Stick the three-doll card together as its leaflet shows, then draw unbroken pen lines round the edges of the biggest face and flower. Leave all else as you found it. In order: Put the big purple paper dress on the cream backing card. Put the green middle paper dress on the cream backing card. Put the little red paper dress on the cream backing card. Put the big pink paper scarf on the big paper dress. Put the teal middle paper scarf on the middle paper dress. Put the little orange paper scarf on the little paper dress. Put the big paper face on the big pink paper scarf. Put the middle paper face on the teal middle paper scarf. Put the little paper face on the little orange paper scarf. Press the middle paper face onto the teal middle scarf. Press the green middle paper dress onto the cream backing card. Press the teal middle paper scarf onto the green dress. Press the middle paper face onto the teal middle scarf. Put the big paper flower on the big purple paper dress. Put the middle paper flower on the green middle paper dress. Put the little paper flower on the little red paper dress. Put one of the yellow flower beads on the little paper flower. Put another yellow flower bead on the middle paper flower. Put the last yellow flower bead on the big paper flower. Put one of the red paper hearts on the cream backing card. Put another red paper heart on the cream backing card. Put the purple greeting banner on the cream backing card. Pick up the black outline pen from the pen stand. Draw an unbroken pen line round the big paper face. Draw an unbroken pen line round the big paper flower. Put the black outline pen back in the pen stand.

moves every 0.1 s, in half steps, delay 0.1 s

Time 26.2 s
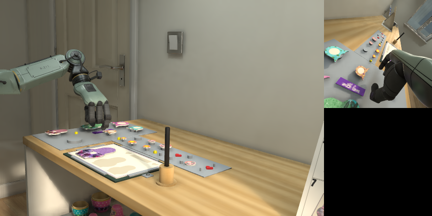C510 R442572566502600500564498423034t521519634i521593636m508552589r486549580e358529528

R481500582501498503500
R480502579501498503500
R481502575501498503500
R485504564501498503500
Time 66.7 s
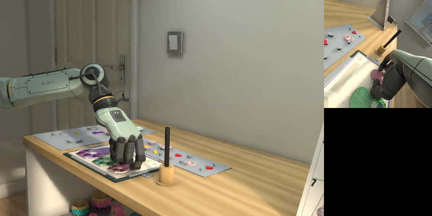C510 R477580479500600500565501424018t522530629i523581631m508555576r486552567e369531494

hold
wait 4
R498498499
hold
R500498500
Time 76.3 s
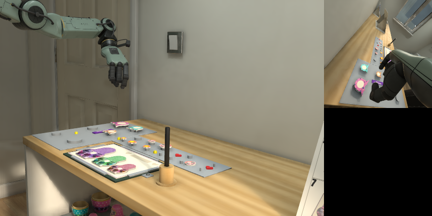C510 R457541604500600499543500410032t521520633i521592634m508552589r486549579e385477564

hold
R501508498e499512497
R501520498e499526497
R500532500e498536499
R499542502e500540500
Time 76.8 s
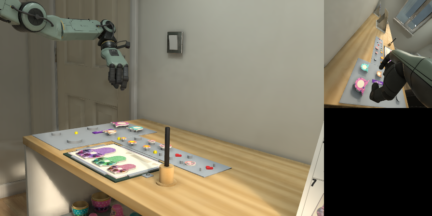C510 R457545603499600500543500410032t521520633i521592634m508552589r486549579e385482564

R499552502e500540500
R500554500e500540500
R500546500e500542500
R500542500e500544500
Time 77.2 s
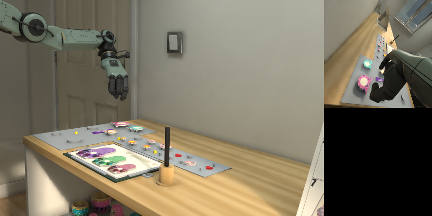C510 R457556604499600499543500410032t521520633i521592634m508552589r486549579e385491564

R502542501e500544500
R500544500e500544500
R500542500e498544499
R500540500e498544499
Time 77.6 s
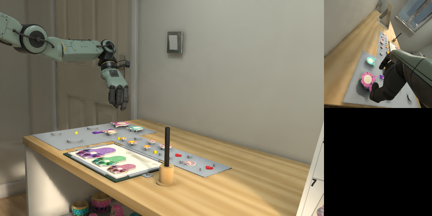C510 R457566604499600499543500410032t521520633i521592634m508552589r486549579e385501564

R500540500e500544500
R500538500e498548499
R500526500e498542499
R500512500
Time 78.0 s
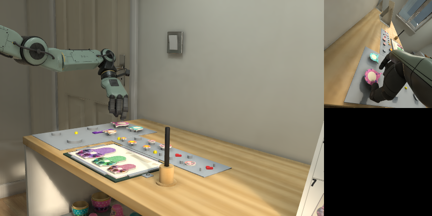C510 R457574604500600500543500410032t521520633i521592634m508552589r486549579e385511564

hold
hold
hold
hold
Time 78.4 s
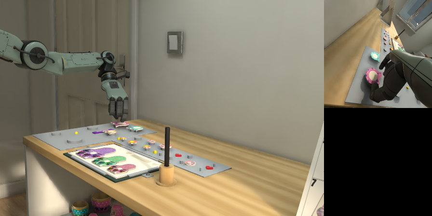C510 R457575604500600500543500410032t521520633i521592634m508552589r486549579e385511564

hold
hold
R499504497
R501508498
R500510500
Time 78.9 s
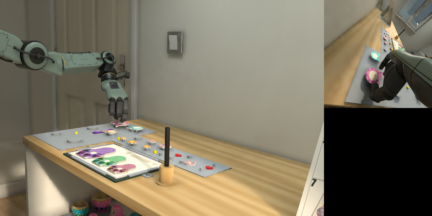C510 R457576603499600499543500410032t521520633i521592634m508552589r486549579e385511564

R500508500
R500510500
R500508500501502498500
R501508498
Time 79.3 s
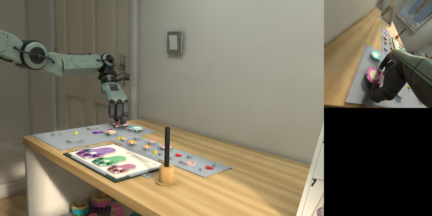C510 R457578603500600500543500410032t521520633i521592634m508552589r486549579e385511564

R501508498500500500500
R500506500
hold
hold
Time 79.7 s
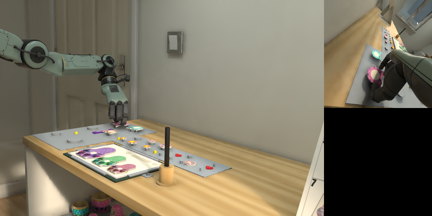C510 R457579603500600500542500409032t521521632i521592634m508552589r486549579e385510564

Rt501501497i501498497
Rt501505496i501495496
hold
Rt500500501i500499500
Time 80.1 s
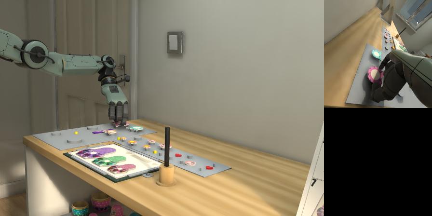C510 R457579603500600500542500409030t522523630i522591632m508552589r486549579e385510564

Rt499501501i500495500m500500498r500500498
Rt500503501i501493500m500500496r500500496
R500502500t500505500i501495499
Rt500506499i501494498m500500496r500500497
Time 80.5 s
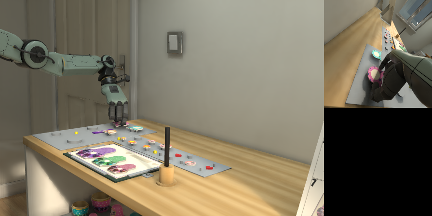C510 R457579603500600500542500409030t521522631i522590632m508552586r486549577e385510564

Rt500507498m500500496r500500497
Rm500500496r500500497
Rm500500496r500501497
Rm500500496r500501497
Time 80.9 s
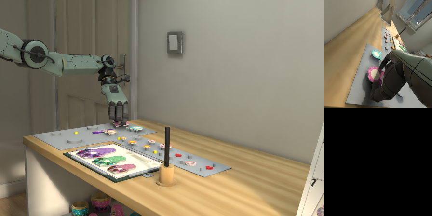C510 R457579603500600500542500409030t521522631i522590632m508552581r486549573e385510564

R498498499
R498494499m500501497r500501497
R500490500
R501486498
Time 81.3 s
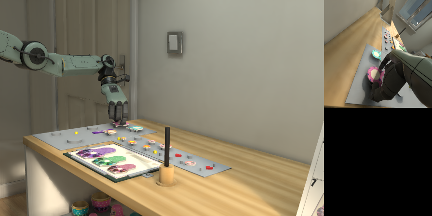C510 R457578603500600500542500409030t521522631i522590632m508553577r486550569e385512564

R503484493500498500500m500501499r500501499
R506486483500496500500
R507492472500494500500
R508498461500492500500
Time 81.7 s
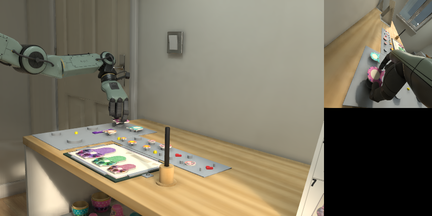C510 R458575601500600500544500410031t521522631i522590632m508554576r486552568e384519560

R511498450499490502500
R514498443499488502500
R518500435500486500500
R517502428500486500500
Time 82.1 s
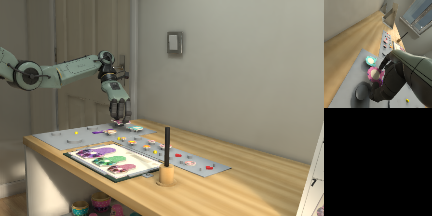C510 R461574589499600500552500415031t521522631i522590632m508554576r486552568e382533551

R516500426498486499500
R516498426498484499500
R516500426500484500500
R513500426500486500500
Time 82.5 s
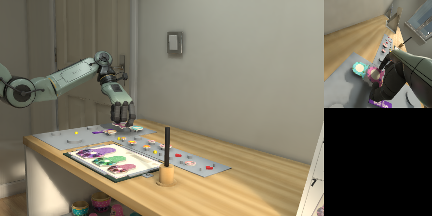C510 R464574573500600500562500421031t521522631i522590632m508554576r486552568e380544539

R505500425498490499500
R498500421498492499500
R490500420
R482498418499502502500
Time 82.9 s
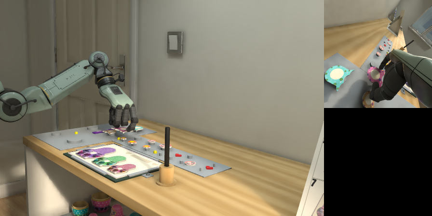C510 R465574555500600500568500427031t521522631i522590632m508554576r486552568e376553528

R480498417
R481500420
R481502420498502499500
R483502421498504499500
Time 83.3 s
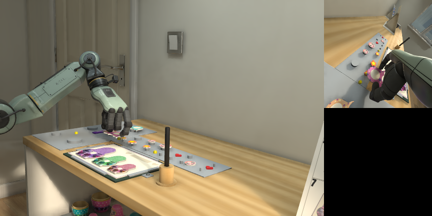C510 R461574537500600500567500426031t521522631i522590632m508554576r486552568e371559518

R483500425
R487500431
R489504439499502502500
R489506450
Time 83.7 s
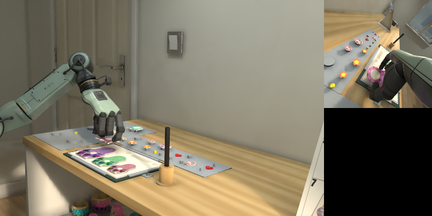C510 R457574521500600500566500425031t521522631i522590632m508554576r486552568e367563511

R492510465498502499500
R495514478
R497512488
R499510497
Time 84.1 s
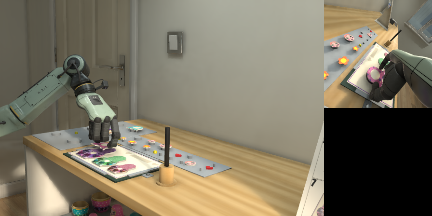C510 R456576514500600500565500424031t521522631i522590632m508554576r486552568e364565508

R499510502
R499508502
hold
hold
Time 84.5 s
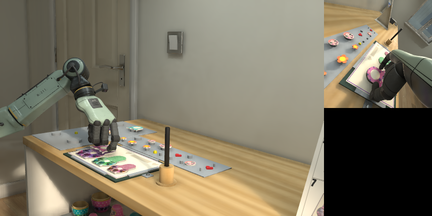C510 R456578514500600499565500424031t521522631i522590632m508554576r486552568e364565508

hold
R499500502504500497500
R499500502508500493500
R498500499509500491500
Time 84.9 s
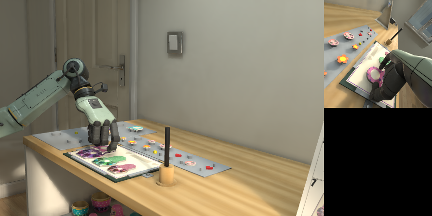C510 R456578514501600501565500424031t521522631i522590632m508554576r486552568e362566507

R498500499506500492500
hold
R500500500501500498500
hold
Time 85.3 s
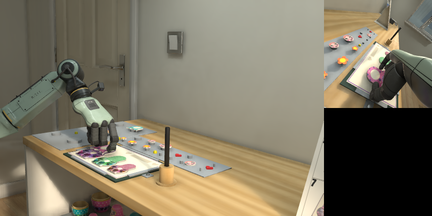C510 R456578514506600505565500424031t521522631i522590632m508554576r486552568e360567506

hold
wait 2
R500502500
hold
hold
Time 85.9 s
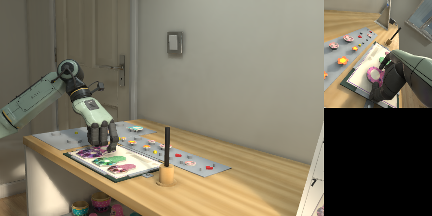C510 R456579514506600505565500424031t521522631i522590632m508554576r486552568e360567506

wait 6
R499500497
hold
hold
R500498500
hold
hold
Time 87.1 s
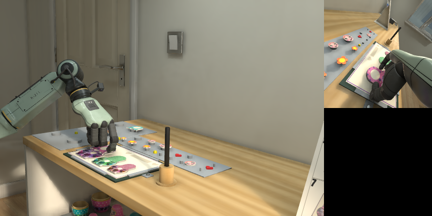C510 R456578514506600505565500424031t521522631i522590632m508554576r486552568e360567506

hold
R500502500
R500504500
R500504500
R500502500
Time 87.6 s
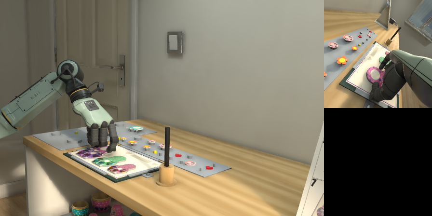C510 R456579514506600505565500424031t521522631i522590632m508554576r486552568e360567506

R500502500
hold
hold
hold
R500502500
hold
R500504500
hold
hold
hold
hold
hold
R500502500
hold
R500500500
R500498500
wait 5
Rt500503499i500497500
Rt499500500i500499500
Rt500499501i500501501
Rt499499502i500501502
Rt499498503i499502503m500500501r500500501
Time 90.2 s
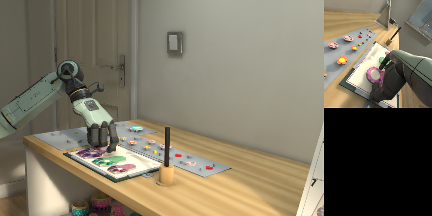C510 R456579514506600505565500424033t521521632i521591634m508554576r486552568e360567506

Ri499502503m500499506r500498505
Rt500499502r500498505
R500498500
R498496499
R498494499m500499503r500500502
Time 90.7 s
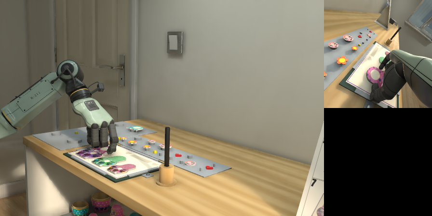C510 R456579514506600505565500424034t520520635i521593636m508553582r486550573e360567506

R500492500m500499505r500499504
R500490500m500500506r500499505
R500488500r500499504
R502484501m500500503
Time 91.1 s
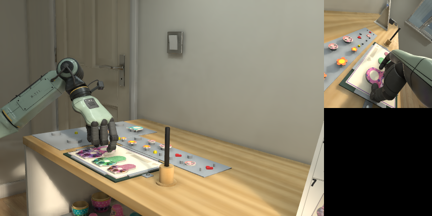C510 R455577514506600505565500424034t520520635i521593636m508552587r486549577e361567506

R505484509r500500502
R510488525499498502500r500500501
R517492544498498504500
R520494559498498504500
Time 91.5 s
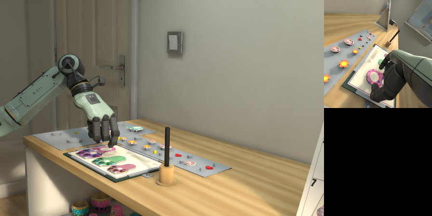C510 R457574517506600505566500425034t520520635i521593636m508552589r486548580e365564509

R525496568496496503500
R529496578496494505500
R532498582496494505500
R532500582498494504500
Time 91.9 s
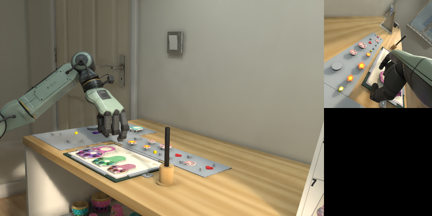C510 R463573533502600502568500427034t520520635i521593636m508552589r486548580e373558519

R530502581498496504500
R527502582499496502500
R522500584500496500500
R516498586500498500500
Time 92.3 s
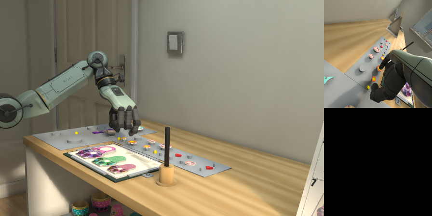C510 R469573551499600500570500429034t520520635i521593636m508552589r486548580e379550529

R513498588
R511498592501502498500
R510498589
R510500580
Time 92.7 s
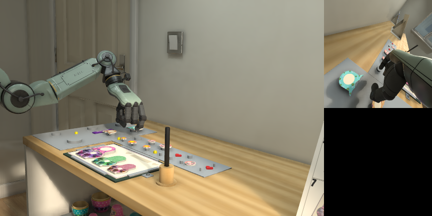C510 R472573571499600499570500428034t520520635i521593636m508552589r486548580e384539541

R511504565
R509508551
R504512533
R500514513
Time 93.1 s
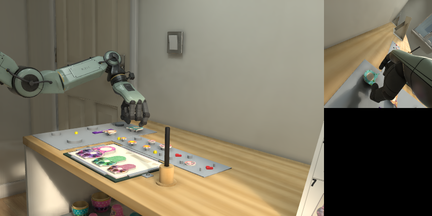C510 R474575585499600499570500428034t520520635i521593636m508552589r486548580e387530548

R500512500
hold
hold
R500500500
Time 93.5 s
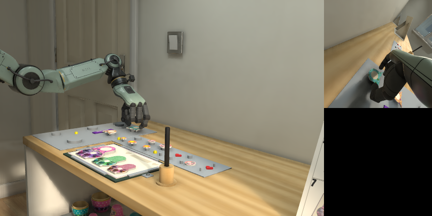C510 R474577586500600500570500428034t520520635i521593636m508552589r486548580e386531548

hold
Rt501503494i501497494
R500500500500502500500t500501500i500498500
R500504500t500504499i500496499m500500498r500500498
R499508502t501501497i501498497m500501500r500500501
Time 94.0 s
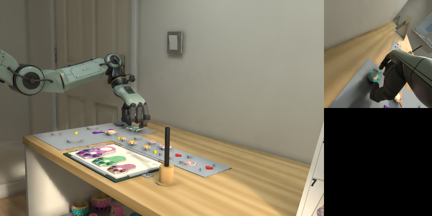C510 R475577586500600500569500428030t521522633i521591635m508552589r486548579e387530548

R499508502t501500500i500500499r500500501
R500508500500502500500t500502499i500499499m500500499r500500499
R500506500t500501498i500500499m500500501r500501500
R500504500t500501499i500499499m500499500r500500499
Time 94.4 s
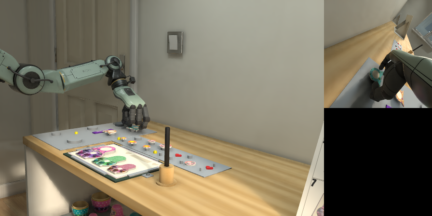C510 R474579586500600500569500427027t521524631i522589632m508553589r486548579e387530548

R502502501t500502500i500497499m500500498r500500498
Rt500498500i500501500m500500501r500500501
R500500500t501502498i501498499m499500500r500500501
Rt501499498i500502499m500500502
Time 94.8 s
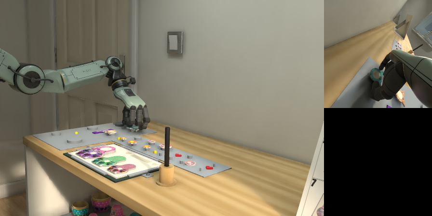C510 R475579586500600500569500427026t522525629i522587631m507552589r486549579e387530548

hold
Rt500503500i500496500
Rt500505500i500495500
hold
Rt500500499i500499500
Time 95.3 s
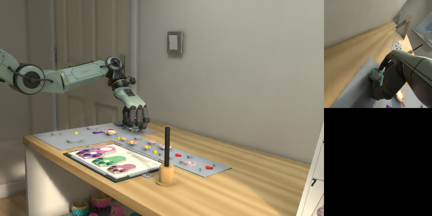C510 R475579586500600500569500427023t522526629i522586631m508553590r486549579e387530548

Rt500502499i500497499m500500498r500500499
Rt501504499i501495498m500499496r500500496
Rt501506499i501494498
Ri501493498m500500496r500500496
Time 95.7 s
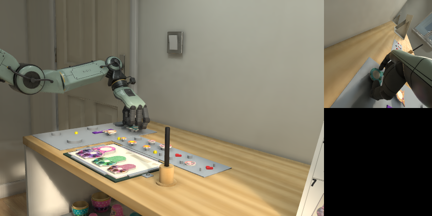C510 R475579586500600500569500427023t522526629i522586630m508552586r486549576e387530548

Rm500500496r500500497
Rm500500496r500500497
Rm500500496r500501497
R500498500
